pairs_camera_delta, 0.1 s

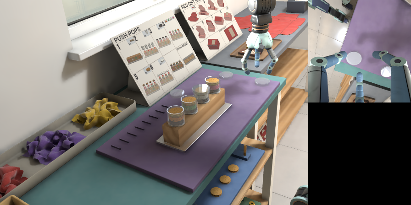R 402 -132 1306, 10 87 48, -75 -25 61, 71, tips 0 -44 146, 38 22 146, -38 22 146. Base. Camera 651, -10 -87 -48

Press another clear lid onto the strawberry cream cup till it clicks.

position x=+22 y=+6 z=+26 rotation rx=+0.5 ry=+0.3 rz=-0.2 grip=-1 thumb thumb_x=+0 thumb_y=+0 thumb_z=+0 index index_x=+1 index_y=+0 index_z=+0 middle middle_x=+0 middle_y=+0 middle_z=+0
